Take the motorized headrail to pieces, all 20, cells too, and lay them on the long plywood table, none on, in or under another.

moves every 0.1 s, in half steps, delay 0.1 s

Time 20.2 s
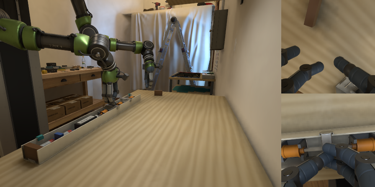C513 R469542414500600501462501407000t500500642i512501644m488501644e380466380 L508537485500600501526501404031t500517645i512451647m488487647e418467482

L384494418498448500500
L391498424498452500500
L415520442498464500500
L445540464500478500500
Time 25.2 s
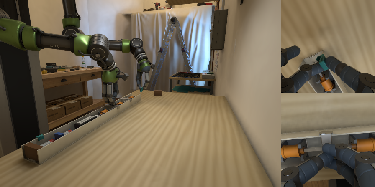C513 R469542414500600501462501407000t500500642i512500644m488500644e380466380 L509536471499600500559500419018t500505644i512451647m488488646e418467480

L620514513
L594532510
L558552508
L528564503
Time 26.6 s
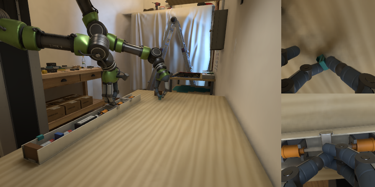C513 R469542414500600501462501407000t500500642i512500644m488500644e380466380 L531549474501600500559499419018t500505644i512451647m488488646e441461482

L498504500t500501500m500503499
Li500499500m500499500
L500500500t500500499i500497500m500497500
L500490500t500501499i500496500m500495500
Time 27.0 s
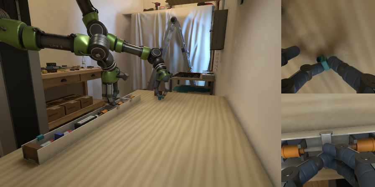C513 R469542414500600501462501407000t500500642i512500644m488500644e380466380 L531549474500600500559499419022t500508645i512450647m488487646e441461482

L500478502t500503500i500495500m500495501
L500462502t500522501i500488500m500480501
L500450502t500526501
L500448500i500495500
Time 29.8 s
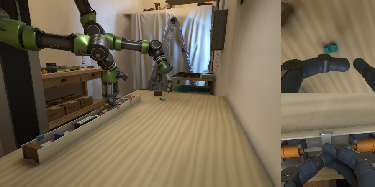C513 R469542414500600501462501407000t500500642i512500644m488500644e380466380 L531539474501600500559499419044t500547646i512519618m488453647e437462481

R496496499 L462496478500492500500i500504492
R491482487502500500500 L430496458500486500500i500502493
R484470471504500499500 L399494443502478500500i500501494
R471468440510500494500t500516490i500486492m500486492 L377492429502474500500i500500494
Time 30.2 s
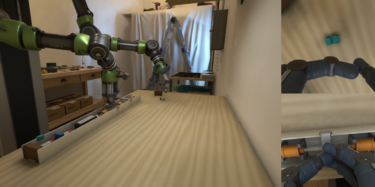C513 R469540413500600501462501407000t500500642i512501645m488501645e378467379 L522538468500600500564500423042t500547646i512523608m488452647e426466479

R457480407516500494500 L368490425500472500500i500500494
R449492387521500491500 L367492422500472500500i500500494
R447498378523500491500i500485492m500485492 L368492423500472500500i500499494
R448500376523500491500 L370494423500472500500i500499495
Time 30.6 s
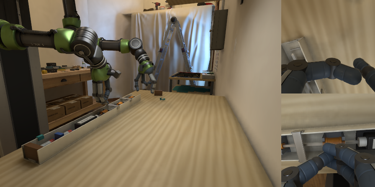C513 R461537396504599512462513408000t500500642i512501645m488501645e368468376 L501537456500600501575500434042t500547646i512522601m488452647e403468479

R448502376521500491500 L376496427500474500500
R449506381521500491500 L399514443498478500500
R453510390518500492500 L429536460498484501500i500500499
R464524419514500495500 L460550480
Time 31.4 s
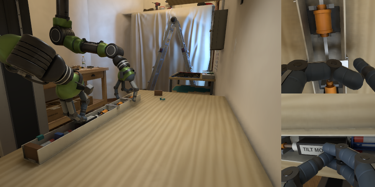C513 R451543371511595528464530412000t500500642i512500644m488500645e365468376 L482545444499600500584501446043t500547646i512522597m488452647e390466485

Rt500518489i500485492m500485492
hold
Rm500485492
hold
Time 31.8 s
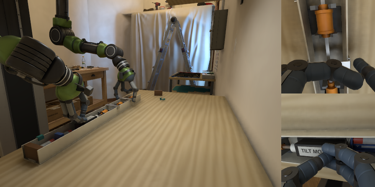C513 R451543371511595528464530412000t500499642i512500644m488500644e366468375 L481545445500600500584500446043t500547646i512522597m488452647e390466485

hold
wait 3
L502498499
hold
hold
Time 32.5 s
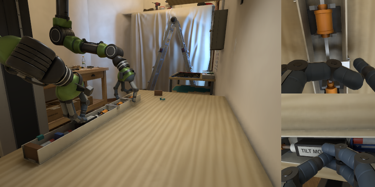C513 R451543371511595528464530412000t500499642i512500644m488500644e366468375 L482545445499600500584500446043t500547646i512522597m488452647e390466485

hold
Lt500495500m500505500
Lt500485500m500517500
Lt500486500
Lm500515500
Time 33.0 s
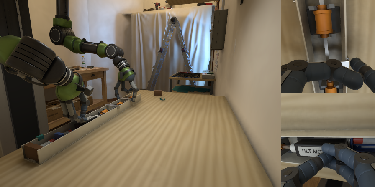C513 R451543371511595528464530412000t500499642i512500644m488500644e366468375 L482545444500600500584500446029t500538646i512522597m488462647e390466485

Lt500490499m500515499
Lt500485498m500516498
Lt500481497m500516498
Lt500477496
Lt500475494
Lt500474493
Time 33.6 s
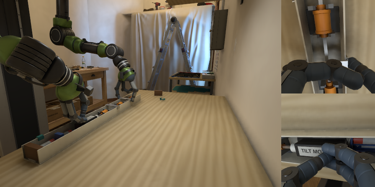C513 R451543371511595528464530412000t500499642i512500644m488500644e366468375 L482545444500600500584500446026t500535646i512522597m488461648e390466485

L496502501
hold
hold
hold
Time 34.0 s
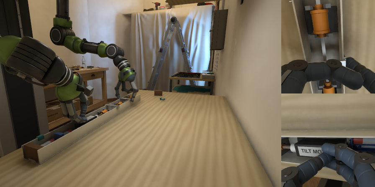C513 R451543371511595528464530412000t500499642i512500644m488500644e366468375 L482545444499600500584501446025t500533646i512522597m488459648e391466485

L496498501
L496494501
L496490501
L496486501
L498476501
L498472501
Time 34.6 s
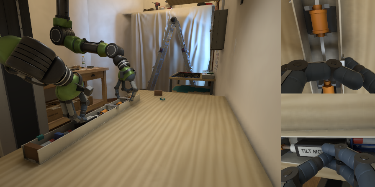C513 R451543371511595528464530412000t500499642i512500644m488500644e366468375 L482543444499600500584500446024t500531645i512522597m488458648e390466485

L498476501
hold
hold
hold
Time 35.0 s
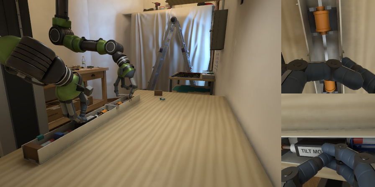C513 R451543371511595528464530412000t500499642i512500644m488500644e366468375 L481540445499600500584500446022t500526644i512522597m488453648e389466485

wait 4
L502502499
hold
hold
L500500498
L500500498
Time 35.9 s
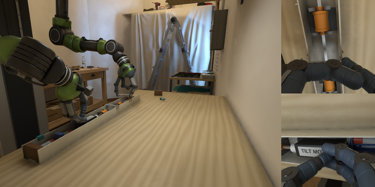C513 R451543371511595528464530412000t500499642i512500644m488500644e366468375 L482540444500600500584500446022t500526644i512522597m488453648e389466485

hold
L511500497
L530498495
L562496490
L594494486
L620492482
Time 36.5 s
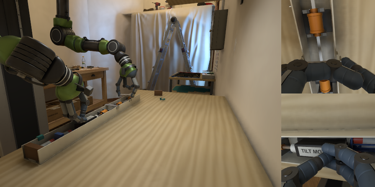C513 R451543371511595528464530412000t500499642i512500644m488500644e366468375 L487540444500600500584500446022t500526644i512522597m488453648e396467482

L632490481500498498500
L639490480
L639492480
L639494480
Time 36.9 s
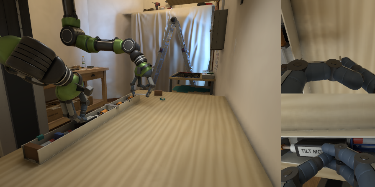C513 R451543371511595528464530412000t500499642i512500644m488500644e366468375 L508539441500600500585500447022t500526644i512522597m488453648e416467475

L639496480
L626508483
L602524486
L568546490
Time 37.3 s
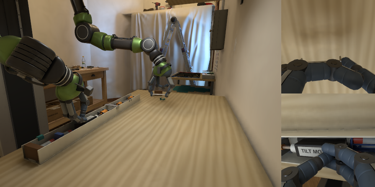C513 R451543371511595528464530412000t500499642i512500644m488500644e366468375 L530539438500600500585500447022t500526644i512522597m488453648e437462470

L538560495
L515562497
L504552499
L498536500
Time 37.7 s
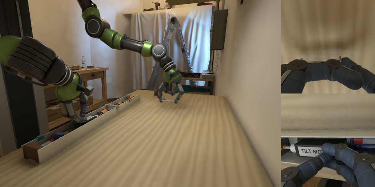C513 R451543371511595528464530412000t500499642i512500644m488500644e366468375 L537548437500600500585500447022t500526644i512522597m488453648e447457467

hold
hold
Lt500509502
Lt500515502
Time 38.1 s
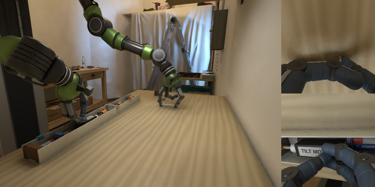C513 R451543371511595528464530412000t500499642i512500644m488500644e366468375 L537551437500600500585500447022t500526644i512522597m488453648e448456467

Lt500519502
Lt500515499m500491500
Lt500517497m500481500
Lt500514497m500481501
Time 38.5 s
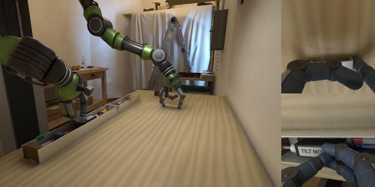C513 R451543371511595528464530412000t500499642i512500644m488500644e366468375 L537551437500600500585500447042t500551646i512522597m488462648e448456467

Lt500501500m500481499
Lt500492501m500482498
Lt500490502
Lm500496500
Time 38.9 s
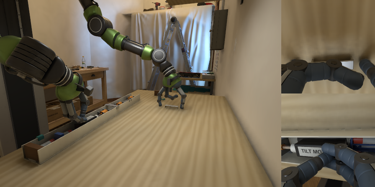C513 R451543371511595528464530412000t500499642i512500644m488500644e366468375 L537552437500600500585500447052t500552645i512522597m488443647e448457467

Lt500497500m500509501
Lm500513501
Lm500513501
Lm500516500
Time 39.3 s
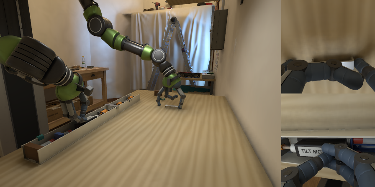C513 R451543371511595528464530412000t500499642i512500644m488500644e366468375 L537551437500600500585500447046t500547646i512522597m488447647e448457467

Lm500518500
Lm500518499
Lm500511499
Lm500501500
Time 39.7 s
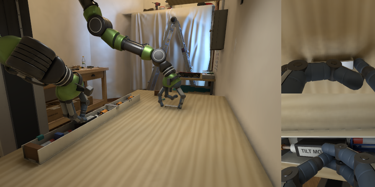C513 R451543371511595528464530412000t500499642i512500644m488500644e366468375 L537551437500600500585500447037t500547645i512522597m488464647e448457467

Lm500487501
L500498498m500481500
L500482498m500481500
L498460500m500481498
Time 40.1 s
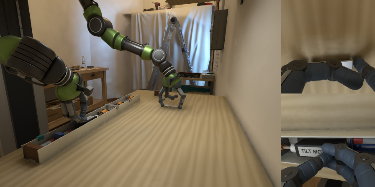C513 R451543371511595528464530412000t500499642i512500644m488500644e366468375 L537551437500600500585500447042t500547645i512522597m488454647e448457467

L489430495498500500500m500495499
L469416491495500503500m500504500
L437430481488500505500m500509500
L404458473484500508500
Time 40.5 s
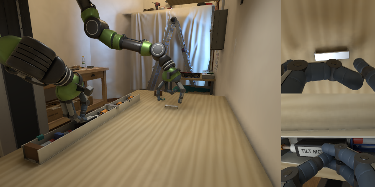C513 R451543371511595528464530412000t500499642i512500644m488500644e366468375 L533539436500600498585499447045t500547645i512522597m488448647e439461469

L379484464479500509500m500504500
L369494462477500511500
L365498461474500512500
L365498461474500512500
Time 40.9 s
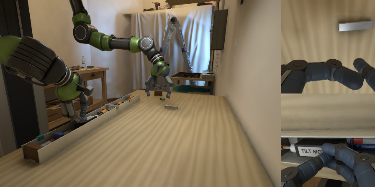C513 R451543371511595528464530412000t500499642i512500644m488500644e366468375 L513537430495599485585497447043t500547645i512522597m488452646e421466474

L366500459474500512500
L368500460475500510500
L368500460475500510500
L369500462475500510500
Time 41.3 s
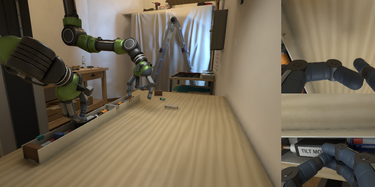C513 R451543371511595528464530412000t500499642i512500644m488500644e366468375 L494537423490596474585495447043t500547645i512522597m488452646e404468479

L373502463474500512500
L385510466475500510500
L415530475
L452548486
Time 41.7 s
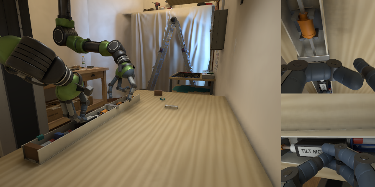C513 R451543371511595528464530412000t500499642i512500644m488500644e366468375 L472538417485590460585492449043t500547645i512522597m488452646e392467486

L481554493
L495548497
L500530498
hold
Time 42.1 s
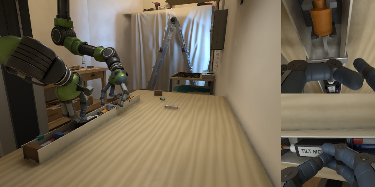C513 R451543371511595528464530412000t500499642i512500644m488500644e366468375 L469545416484590458585492449043t500547645i512522597m488452646e392467486

hold
L500502500
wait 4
L498502500
hold
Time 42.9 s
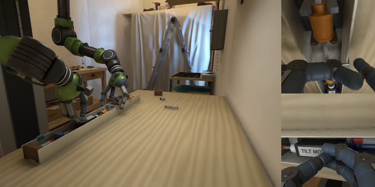C513 R451543371511595528464530412000t500499642i512500644m488500644e366468375 L469546416484590458585492449043t500547645i512522597m488452646e392467485

hold
hold
Lt500490500m500509500
Lt500485500m500516500
Lm500516500
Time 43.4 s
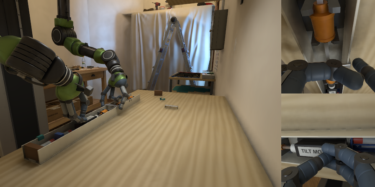C513 R451543371511595528464530412000t500499642i512500644m488500644e366468375 L469546416484590458585491449030t500539646i512522597m488462647e392467486

Lt500490500m500514500
Lt500486499m500514500
Lt500481498m500514499
Lt500477496
Lt500474494
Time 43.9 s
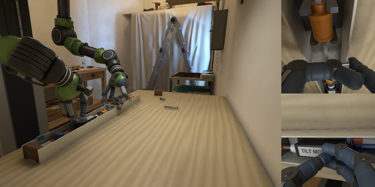C513 R451543371511595528464530412000t500499642i512500644m488500644e366468375 L470546416484589458585491449026t500535647i512522597m488462648e392467485

Lt500474493
hold
hold
hold
L493498502
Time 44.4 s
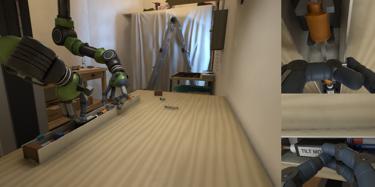C513 R451543371511595528464530412000t500499642i512500644m488500644e366468375 L470546416484589458585491449025t500533646i512522597m488460648e393467485

L493494502
L493492502
L495486503
L495478503
L495472503
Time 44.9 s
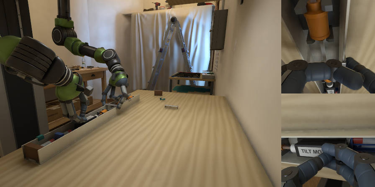C513 R451543371511595528464530412000t500499642i512500644m488500644e366468375 L470545416484590459585492449025t500532646i512522597m488459648e392467486

L494476501
hold
L500494498
hold
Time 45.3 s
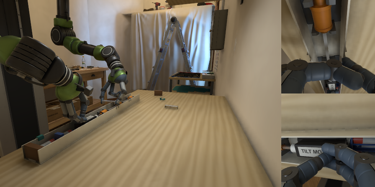C513 R451543371511595528464530412000t500499642i512500644m488500644e366468375 L469541416484590459585492449022t500526645i512522597m488453648e391466486

hold
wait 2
L502500499
hold
hold
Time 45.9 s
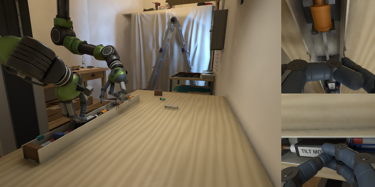C513 R451543371511595528464530412000t500499642i512500644m488500644e366468375 L469541416484590458585492449022t500526645i512522597m488452648e391466486

hold
L519500505502500500500
L540498512504500499500
L571494523507500498500
L595492533511500497500
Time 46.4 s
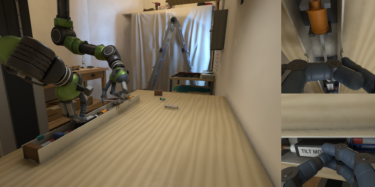C513 R451543371511595528464530412000t500499642i512500644m488500644e366468375 L473541417484590459585492449022t500526645i512522597m488452648e394467484

L611492541513500497500
L621492544514500495500
L623494546514500495500
L625496545516500494500
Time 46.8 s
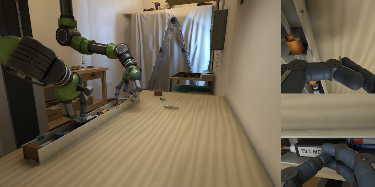C513 R451543371511595528464530412000t500500642i512500644m488500644e366468375 L490540424486593465585493448022t500526644i512522597m488452648e406468478

L625498545516500494500
L621502544516498494500
L600518537512498495500
L574536526509500496500
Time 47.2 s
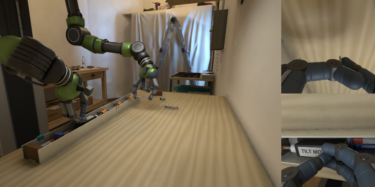C513 R451543371511595528464530412000t500500642i512500644m488500644e366468375 L512540432489596473585495448022t500526644i512522597m488452648e422466475

L543554517
L521560507504500499500
L505554503
L500542500
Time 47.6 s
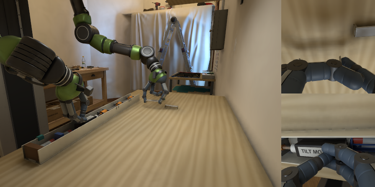C513 R451543371511595528464530412000t500500642i512500644m488500644e366468375 L518548435490596476585496448021t500526644i512522597m488452648e430464473

L500524500
L500512498
Lt500510501
L498508500t500517502
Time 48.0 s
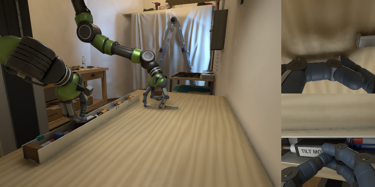C513 R451543371511595528464530412000t500499642i512500644m488500644e366468375 L518551434489596476585496448021t500525644i512522597m488451648e432464473

Lt500522501
Lt500516500
Lt500503500
Lt500512499m500482501
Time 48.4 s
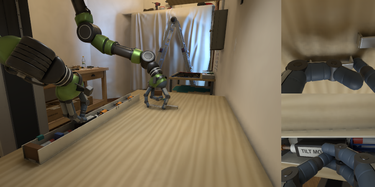C513 R451543371511595528464530412000t500500642i512500644m488500644e366468375 L518552435489597476585497448035t500548646i512522597m488471647e432464473

Lm500481501
Lt500508499m500481501
Lt500497500m500481500
Lt500492501m500481499
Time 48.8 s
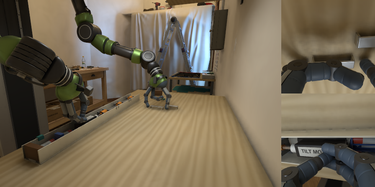C513 R451543371511595528464530412000t500500642i512500644m488500644e366468375 L518552434490597476585496448049t500557645i512522597m488460647e432464473

Lt500492501m500481499
Lm500482498
Lm500488499
Lm500498501
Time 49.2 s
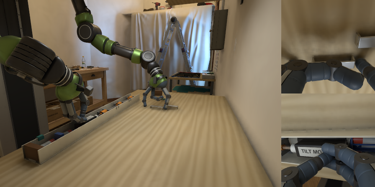C513 R451543371511595528464530412000t500500642i512500644m488500644e366468375 L518552434490597476585496448050t500549646i512522597m488443646e432464473

Lm500506502
Lt500499500m500506502
hold
hold
L498482500t500498500i500494515m500513500
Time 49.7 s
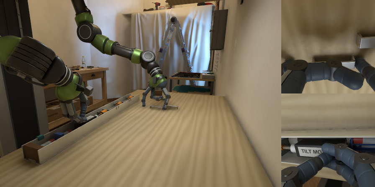C513 R451543371511595528464530412000t500500642i512500644m488500644e366468375 L518552435489597476585497448050t500548646i512522597m488442647e432464473

L498458500t500507499i500444548m500506500
L496430501499504498500t500516500i500424549m500494500
L488416505501512496500t500521500i500421532m500481500
L479434511501524494500t500520500i500443506m500483501
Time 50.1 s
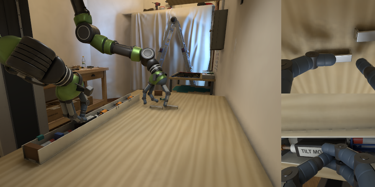C513 R451543371511595528464530412000t500500642i512500644m488500644e366468375 L517543435490597476584495446096t500562646i512457650m488441647e427465474

L469462517504536493500i500470497m500489500
L462488520504546493500t500507499i500486496m500492499
L460498521504550493500i500494498
L457502523504550493500t500501500
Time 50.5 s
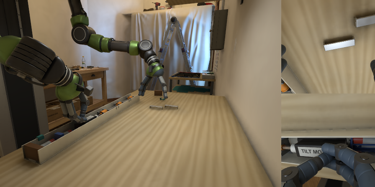C513 R451543371511595528464530412000t500500642i512500644m488500644e366468375 L513538438490597480572494431126t500575646i512428647m488428647e423466476

L457502523504550493500m500499500
Rt500518489 L457502523504550491500
L457502523504550491500
L457504523506550491500
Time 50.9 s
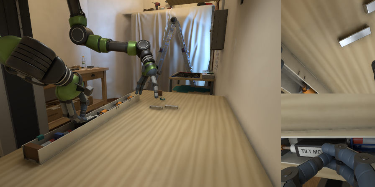C513 R451543371511595528464530412000t500500642i512500644m488500644e366468375 L506539442490598485550492413126t500575646i512426647m488426647e419467477

L457502523504550493500
L456502522506550493500
L456502522504550493500
L457502523506550491500
